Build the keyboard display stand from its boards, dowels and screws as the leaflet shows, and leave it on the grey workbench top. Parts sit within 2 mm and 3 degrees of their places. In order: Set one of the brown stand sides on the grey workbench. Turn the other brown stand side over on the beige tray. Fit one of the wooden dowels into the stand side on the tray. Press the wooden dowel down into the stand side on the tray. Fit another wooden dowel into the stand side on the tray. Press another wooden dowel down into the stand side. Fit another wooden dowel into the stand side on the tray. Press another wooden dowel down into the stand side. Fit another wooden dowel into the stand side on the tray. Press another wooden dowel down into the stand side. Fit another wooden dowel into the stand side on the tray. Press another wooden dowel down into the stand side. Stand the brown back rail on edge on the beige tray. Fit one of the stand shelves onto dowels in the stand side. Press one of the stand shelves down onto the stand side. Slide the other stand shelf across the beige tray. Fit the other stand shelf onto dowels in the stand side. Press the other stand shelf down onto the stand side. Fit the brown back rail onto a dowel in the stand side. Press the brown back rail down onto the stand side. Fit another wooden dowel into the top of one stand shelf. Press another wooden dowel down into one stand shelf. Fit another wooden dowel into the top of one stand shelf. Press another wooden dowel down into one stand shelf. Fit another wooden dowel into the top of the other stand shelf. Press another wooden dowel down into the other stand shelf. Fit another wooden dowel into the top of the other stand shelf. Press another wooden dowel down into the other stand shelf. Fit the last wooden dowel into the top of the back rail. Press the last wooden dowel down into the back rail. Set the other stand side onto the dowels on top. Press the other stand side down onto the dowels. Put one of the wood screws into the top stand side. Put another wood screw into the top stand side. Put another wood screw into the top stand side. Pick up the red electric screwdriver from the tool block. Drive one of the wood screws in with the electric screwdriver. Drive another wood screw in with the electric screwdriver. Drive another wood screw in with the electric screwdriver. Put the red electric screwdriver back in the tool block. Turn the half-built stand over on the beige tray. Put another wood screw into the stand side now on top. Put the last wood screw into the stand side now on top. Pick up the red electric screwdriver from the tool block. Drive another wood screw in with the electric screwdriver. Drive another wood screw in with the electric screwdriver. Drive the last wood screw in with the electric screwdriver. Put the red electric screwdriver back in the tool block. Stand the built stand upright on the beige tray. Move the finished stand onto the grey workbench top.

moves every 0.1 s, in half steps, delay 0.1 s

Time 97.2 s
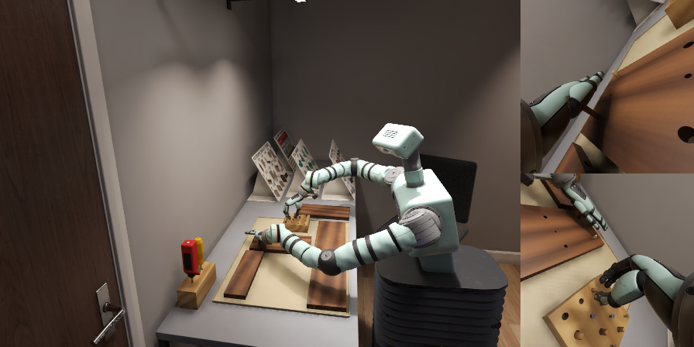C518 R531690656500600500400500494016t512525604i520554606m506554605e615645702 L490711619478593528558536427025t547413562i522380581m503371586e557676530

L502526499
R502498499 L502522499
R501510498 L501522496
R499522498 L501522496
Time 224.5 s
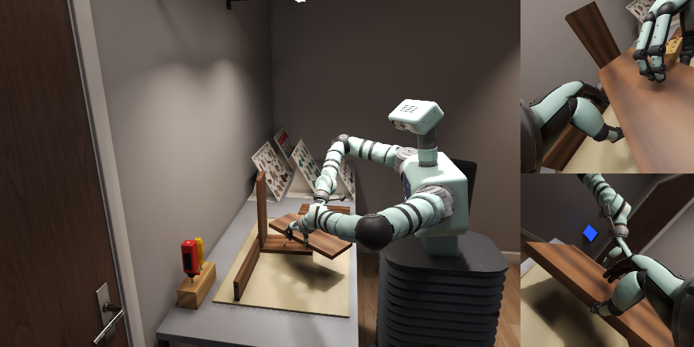C518 R549667584488591460453459422048t509508604i518568605m504568605e595605679 L529670564500595532576521438050t513492604i517429605m504430605e573618467

R481478524514486523500 L518480530520480518500t508501501
R479478523512486524500t499533492 L516482530519482520500i507504501
R479478523511484526500 L516482530519482520500
R481480522511484526500t500533493 L518482532517482520500i507505500e493558517
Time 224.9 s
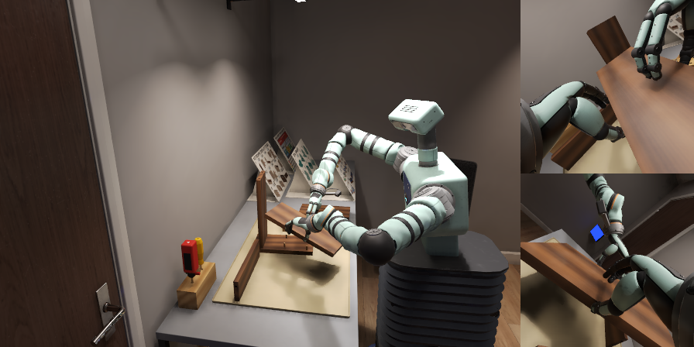C518 R546664590477592467465461415047t509508604i518568605m504568605e597598678 L529667567482589541581537454050t514492605i517429605m504430605e574626466

R483482522509486528500t500532493 L517482534517482521500e490560526
R483482522507484527500 L517482534514482523500
R481484522504484528500t500531494 L517484534514482525500t507500500
R481484522502484528500 L517486536512482524500
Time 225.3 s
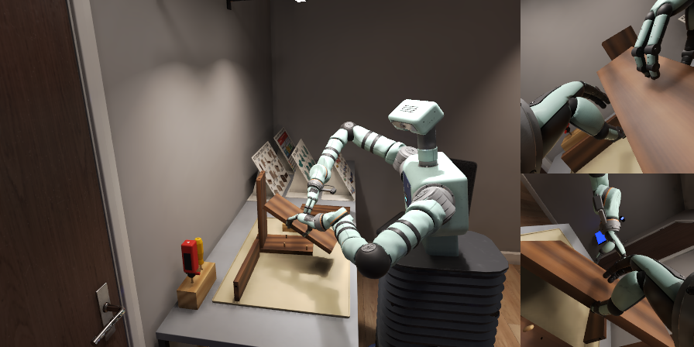C518 R542660597464588471482462409047t509508604i518568605m504568605e601594681 L529664571460580544579555473050t514493605i518430605m504430605e573639470

R484484520502484528500t501531494 L514486537512482524500
R484486520500484529500t501530494 L512488539511482526500
R484486520499484531500t501530495 L512488539509484528500t506499499
R486486521501482532500 L509488540506488529500i506503500e495544559
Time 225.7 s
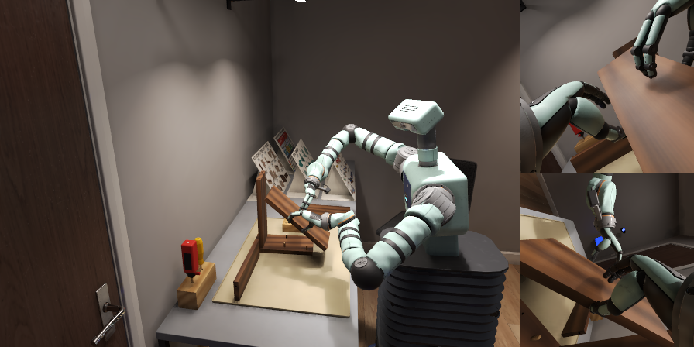C518 R537658604449580468499462408048t510507604i518568605m504568605e604598686 L529662577438567541570570491051t514493605i518430605m504430605e573655481

R488488521501484532500t501530495 L504488543508490529500t505498500e494532557
R488488521503490534500t501530495 L497488545508496531500i506503500e492520550
R489490522505494535500 L493490546506502535500t504498500i506502500e488508542
R492492521505496535500t501530495 L491492545506504535500e486502540
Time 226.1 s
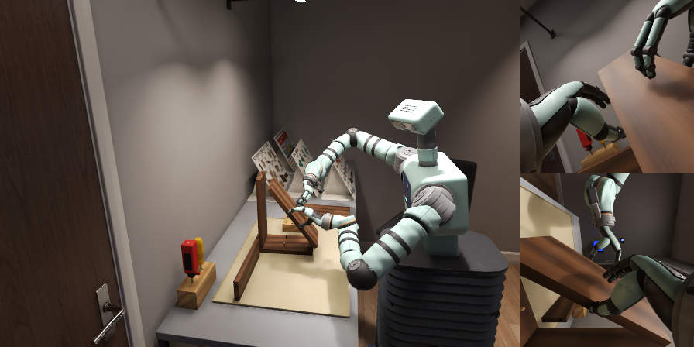C518 R533656612434567466514467407049t511506604i518568605m504568605e609604691 L528660584421549538553585501050t514493604i518430605m504430605e572664492

R490492520504496537500 L491492545505504535500e488500542
R489492522504496537500 L491492547505504535500i505502501e487500546
R489494524504496537500t500530495 L489494547505504535500t505498501
R487496523504496537500 L487494546505504535500
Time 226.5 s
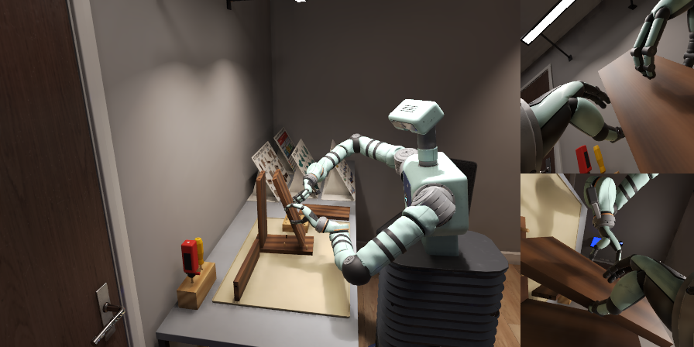C518 R530655621417546469523477405049t512507604i518568605m504568605e616616698 L523658593410521539525597505049t513492604i518430606m504430605e570665503

R488496521504496537500 L487494546505504535500
R488494521504496537500 L487492546505504535500
R488496519505496533500 L490496543503504532500t506499500i505502500
R491506508502498521500 L497506530500504521500
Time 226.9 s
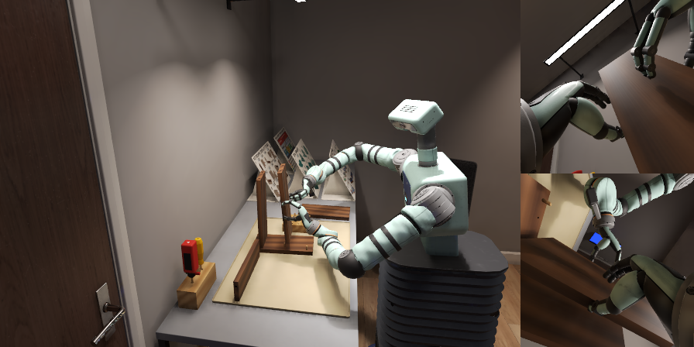C518 R527655628409528470527487405048t513507604i518568605m504568605e620624700 L519657601408499539502600509049t512491605i518430606m504430605e569666511

R498514493499498510500t498529495 L503514518500504508500
R503508484 L504510509t506500500
R503500482499496502500
Lt507500500
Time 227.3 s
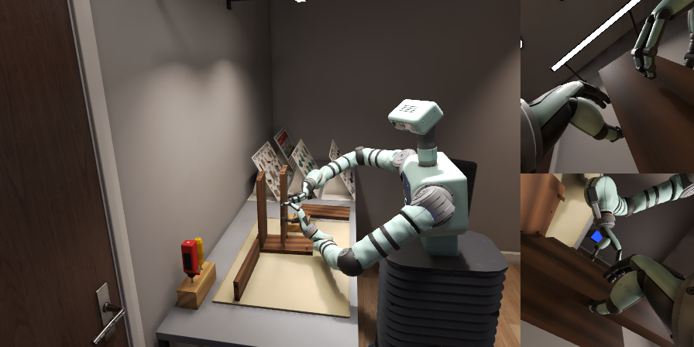C518 R526658630407522471528489404048t513507605i518568605m504568605e621630700 L518660603409492540496599510049t512492605i518430606m504430605e570668516

hold
Rt497529495 L507496506i504501500
R507494477 L510498501i504501499
R508496471 L512500495e495494494
R508496473t498528495 L511498499
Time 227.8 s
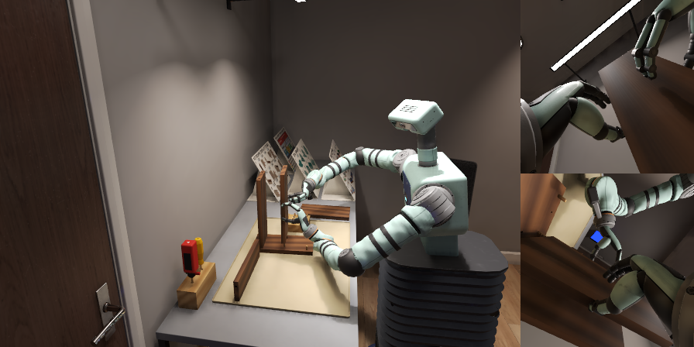C518 R526658630407522471528489404048t512508605i518568605m504568605e622630700 L519660602409493540496599510049t512492605i518430605m504430605e570668515

hold
hold
hold
R503494484 Li505501501
R503498484 L504496507
